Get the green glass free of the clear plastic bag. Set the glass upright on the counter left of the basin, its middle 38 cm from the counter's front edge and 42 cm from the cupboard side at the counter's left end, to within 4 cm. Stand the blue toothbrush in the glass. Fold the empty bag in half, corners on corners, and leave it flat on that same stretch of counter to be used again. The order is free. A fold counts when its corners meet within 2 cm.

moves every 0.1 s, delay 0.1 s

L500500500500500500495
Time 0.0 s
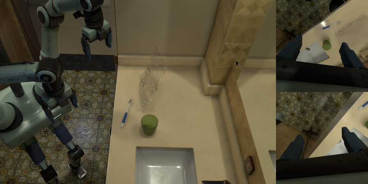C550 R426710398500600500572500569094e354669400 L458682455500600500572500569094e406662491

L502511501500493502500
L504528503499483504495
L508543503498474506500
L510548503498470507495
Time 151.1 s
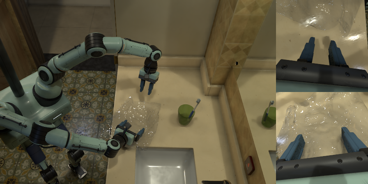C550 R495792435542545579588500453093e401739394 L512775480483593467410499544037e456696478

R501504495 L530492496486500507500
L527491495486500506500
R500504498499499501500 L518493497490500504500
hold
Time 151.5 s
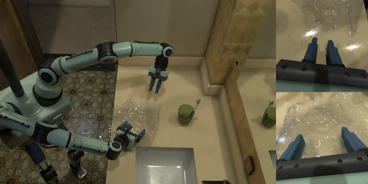C550 R496792434541544580589500454093e401741395 L521772478477586454410499544026e463710485

hold
hold
hold
L500512496497500502509
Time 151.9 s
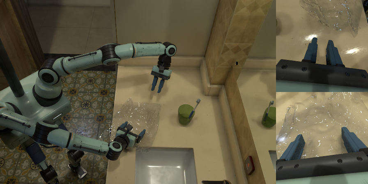C550 R496792434540545580589500455093e401742395 L523771478475583450410500544026e465715488

L498523493494500503518
L496534492492500504500
L495535492492500504507
L493533492492500504500
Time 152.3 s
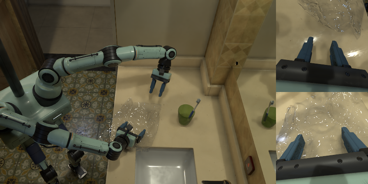C550 R496792434540545580589500455093e401742395 L522778476473579446410500544044e467719489

L493528490492500504500
L492521487491500504500
L492515484491500505500
L491510482491500505500
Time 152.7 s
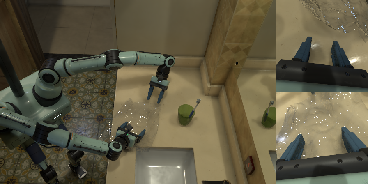C550 R496792434540545580589500455093e401742395 L519788473469572438410500544051e468726490

L492507482492500504500
L492504484493500504500
L492502484493500504500
L492500484493500504500
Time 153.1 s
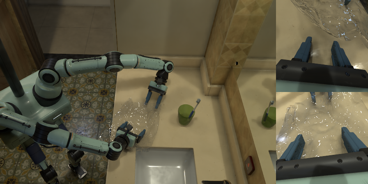C550 R496792434540545580589500455093e401742395 L516791466465563430410500544051e469729489

L493500485494500503500
L496500490
L498500495
hold
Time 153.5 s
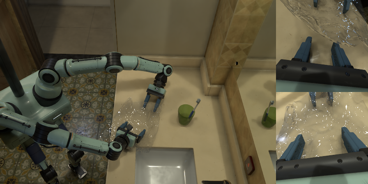C550 R496792434540545580589500455093e401742395 L514791461463557426410500545051e469728488

hold
hold
L497499495498500501507
L493499490497500501515
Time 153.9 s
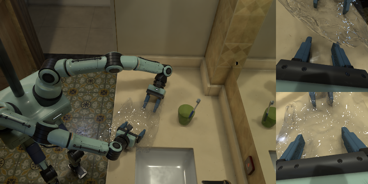C550 R496792434540545580589500455093e401742395 L513791461463556426410500544055e469728488

L491499486496500502500
L492499487497500502506e498493490
L492496488
L492494489499500501506
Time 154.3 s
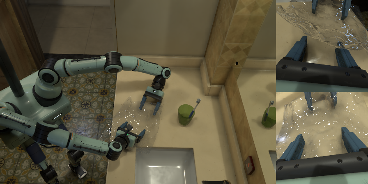C550 R496792434540545580589500455093e401742395 L510790456462553424410499544072e468725485

L493491489
L493490491500500500506
L493490491
L493490491500500500504
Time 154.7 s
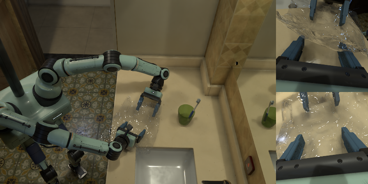C550 R496792434540545580589500455093e401742395 L508787453462552424410500544084e467719482

L493491489500500500500
L493490488501500500503
L493490488501500499500
L493489487502500499503
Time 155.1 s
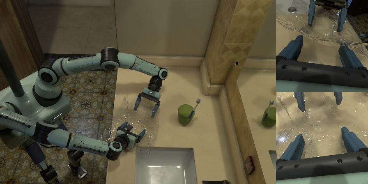C550 R496792434540545580589500455093e401742395 L505783448462553424410500544090e465713480

L493489488
L493489487502500499500
L493491487503500499500
L493492486503500498500
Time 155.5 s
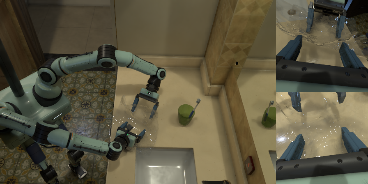C550 R496792434540545580589500455093e401742395 L503780445463555425410500544093e463709478

L493493486504500498500
L494494486504500498500
L494495486505500498500
L495495486504500498500
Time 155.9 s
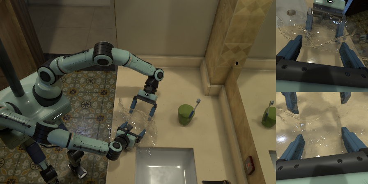C550 R496792434540545580589500455093e401742395 L500778440465559428410500544093e459703475

L496497490
hold
L500500499
hold
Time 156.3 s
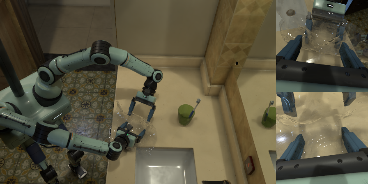C550 R496792434540545580589500455093e401742395 L499777436466562429410500544093e457699473

hold
L499502497504500499500
L497503493507500497500
L495503489510500495500
L495503489510500495500
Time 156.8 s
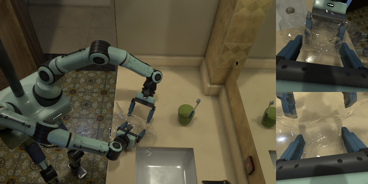C550 R496792434540545580589500455093e401742395 L498777435467566433410500544093e456698472

L495502489510500495500
L495502489509500496500
L495501489508500496500
L495501491507501496500
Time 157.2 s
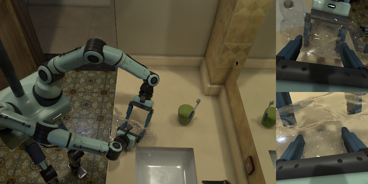C550 R496792434540545580589500455093e401742395 L496778431471576442410500544093e451692468

L495501491506500497500
L496500492506500497500
L496499491505500498500
L496498492504500498500
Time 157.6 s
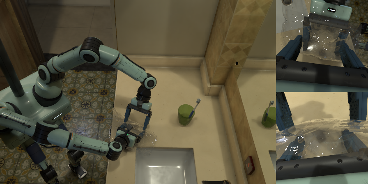C550 R496792434540545580589500455093e401742395 L495778428474581448410500544093e448689466

L496498492503500499500
L497497493502500499500
L498498495
hold
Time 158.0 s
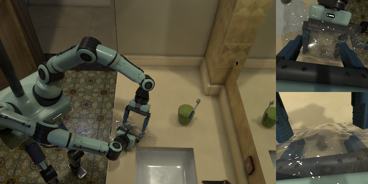C550 R496792434540545580589500455093e401742395 L493777425475583450410500544093e446688465

hold
hold
hold
hold
L503497505499500500500
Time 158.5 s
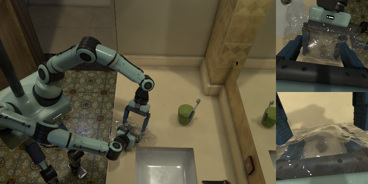C550 R496792434540545580589500455093e401742395 L493777425475583450410500544093e446687465

L506493511498500501500
L509491516497500502500
L509491518496500502500
L509493520495500502500
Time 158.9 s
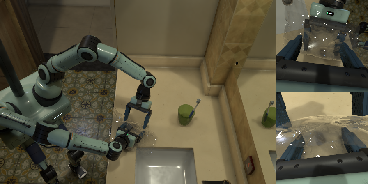C550 R496792434540545580589500455093e401742395 L496774430474581448410500544093e447688467

L509494521495500502500
L509496522495500503500
L509498523495500503500e510510506
L508500523496500503500
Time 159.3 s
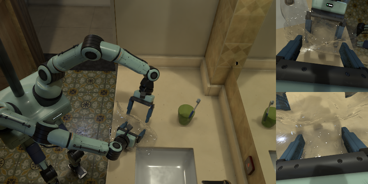C550 R496792434540545580589500455093e401742395 L499772437472577442410500544093e450690471

L508502523496500502500
L507505523496500502500
R499503500 L507506524496500502500
R498498498 L506508524497500502500
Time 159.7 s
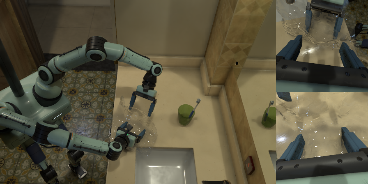C550 R496792434540545580589500455093e401742395 L501773445470573439410500544093e453693473

R496493495 L504508522497500501500
R491487489 L502506515
R486484483
R483484479
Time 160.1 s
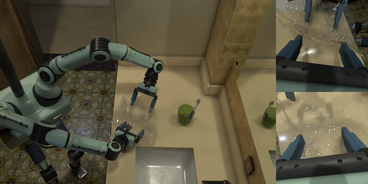C550 R494789431540545580589500455093e400739393 L502776452469571437410500544093e456697476

R482486478 L500500500
R481490477
R480494477
R479498477
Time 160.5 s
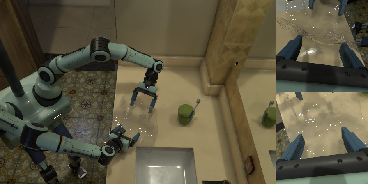C550 R486784422540546579589500455093e394729383 L502776452469571437410500544093e456697476

R480500479
R486500486
hold
hold
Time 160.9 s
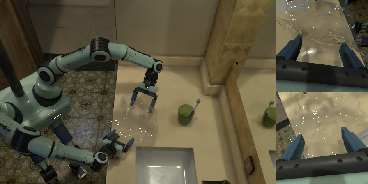C550 R481784417540545580589500455093e390726378 L502776452469571437410500544093e456697476

hold
R505506504500496500500
R509512507500493500500
R509516508500492500500
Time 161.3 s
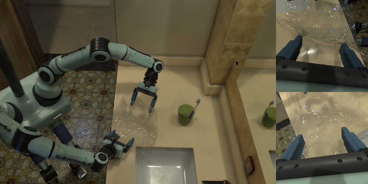C550 R482786417537545581591500459093e393730380 L502776452469571437410500544093e456697476

R506515506500494500500 L500501501500500501500
R502514503500496500500 L501504504497498502500
R500513501 L502508507494496503500
R500510501 L503512510492495503500
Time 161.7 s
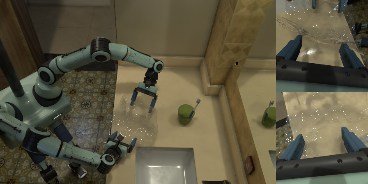C550 R484791419532545583593500464093e396738385 L502777453469569434409500542093e458699477

L502512510492495503500
L501512507492495503500
L500511504492496503500
L498511498493497503500
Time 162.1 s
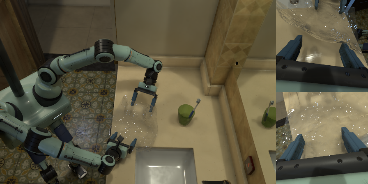C550 R484792419532545583593500464093e396739385 L503781456471562427407500537093e460703480

L497510493494498503500
L495510489495499503500
L495510489495500502500
L495510488496500502500
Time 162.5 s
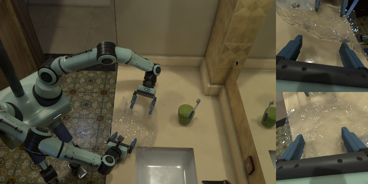C550 R484792419532545583593500464093e396739385 L501785453470554421406500535093e462707481

L495510488496500502500
L496507491497500501500
hold
hold
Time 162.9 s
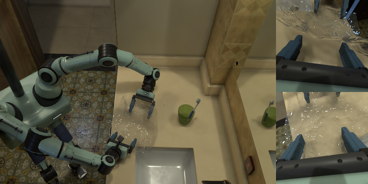C550 R484792419532545583593500464093e396739385 L500787450469551419406500535093e463709481

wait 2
L499497496501500500500
L497494491503500499500
L495491487504500499500
L495491487504500498500
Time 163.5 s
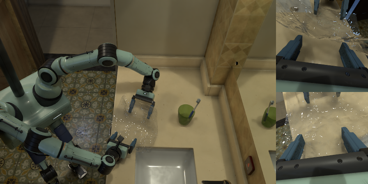C550 R484792419532545583593500464093e396739385 L500787448470551420406500535093e463708480

L495491487505500498500
L495492486505500498500
L494493485506500498500
L494496484507500498500
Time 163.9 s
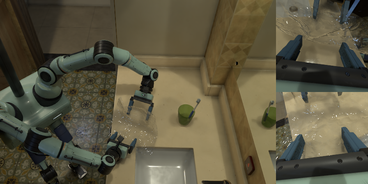C550 R484792419532545583593500464093e396739385 L498783443471557423406500535093e458700476

L494496484508500497500
L494497484508500497500
L495498486508500497500
L495501487508500497500
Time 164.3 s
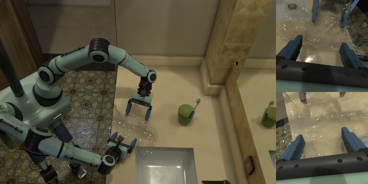C550 R484792419532545583593500464093e396739385 L496782438473564428406500535093e455695474

L495502487509500497500
L494502487509500496500
L494502488509500496500
L495503489509500496500
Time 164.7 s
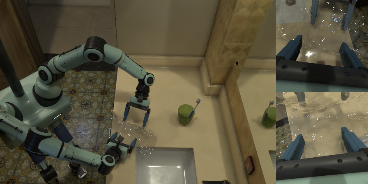C550 R484792419532545583593500464093e396739385 L494782433475573436406499535093e451691471

L496504489509500497500
L497505489509500497500
L497506489509500497500e491496485
L497506490509500496500
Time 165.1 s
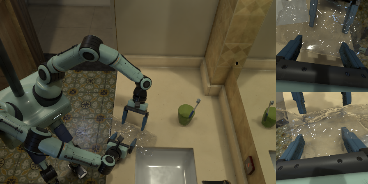C550 R484792419532545583593500464093e396739385 L492784429479581445406499535093e447688466

hold
hold
L500501500501500500500
hold
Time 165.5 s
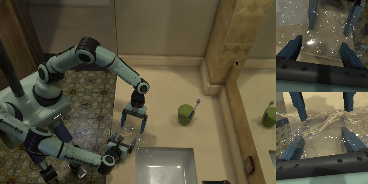C550 R484792419532545583593500464093e396739385 L491785426482585451406500535093e445687464

L500500499
hold
hold
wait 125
L502496506496500501500
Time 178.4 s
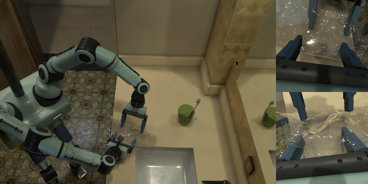C550 R484792419532545583593500464093e396739385 L491785426481585451406500535093e445687463

L505492512492500503500
L508489518489500504500
L509489519488500505500
L509490519488500505500
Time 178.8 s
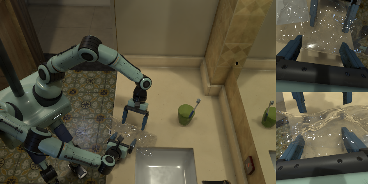C550 R484792419532545583593500464093e396739385 L493782431478578442406500535093e448688468

L509492520489500504500
L510494520489500504500
L512496520490500504500
L514497518491500504500
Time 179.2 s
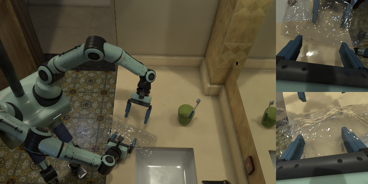C550 R484792419532545583593500464093e396739385 L497779439474569432406500535093e453693473

L516497516492500503500
L518499508
L520500500497500501500
L521500490
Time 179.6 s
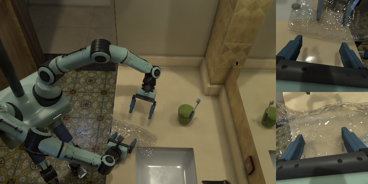C550 R484792419532545583593500464093e396739385 L503778442472563427406500535093e458700475

L519500487
L512500490
L506500495
hold
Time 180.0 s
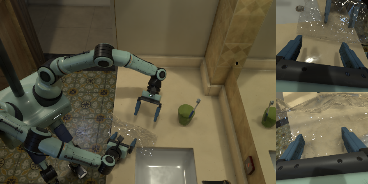C550 R484792419532545583593500464093e396739385 L508778439472562427407500536093e460704474

hold
hold
hold
hold
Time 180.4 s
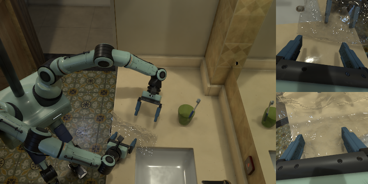C550 R484792419532545583593500464093e396739385 L508778439472562427406500535093e460704474

hold
hold
hold
hold
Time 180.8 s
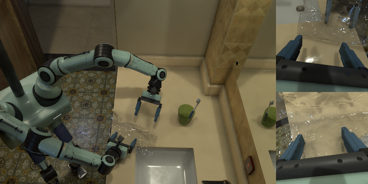C550 R484792419532545583593500464093e396739385 L508778439472562427406500535093e460704474

hold
hold
hold
hold
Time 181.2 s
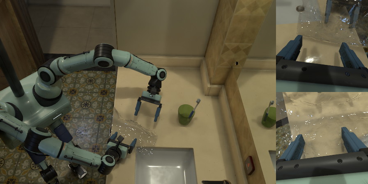C550 R484792419532545583593500464093e396739385 L508778439472562427406500535093e460704474

hold
hold
hold
hold
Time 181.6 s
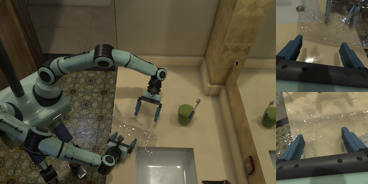C550 R484792419532545583593500464093e396739385 L508778439472562427406500535093e460704474

hold
hold
hold
hold
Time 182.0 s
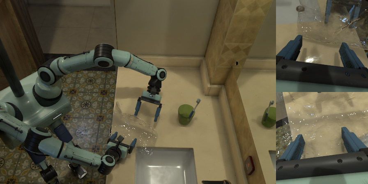C550 R484792419532545583593500464093e396739385 L508778439472562427406500535093e460704474

hold
hold
hold
hold
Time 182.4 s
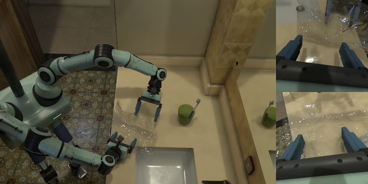C550 R484792419532545583593500464093e396739385 L508778439472562427406500535093e460704474

hold
hold
hold
hold
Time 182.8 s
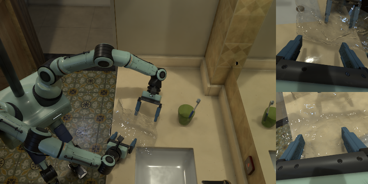C550 R484792419532545583593500464093e396739385 L508778439472562427406500535093e460704474

hold
hold
hold
hold
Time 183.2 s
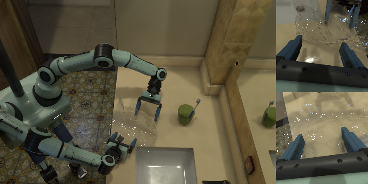C550 R484792419532545583593500464093e396739385 L508778439472562427406500535093e460704474

hold
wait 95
L499500496501504500500
L498501492502508499500
L498501488503510499500
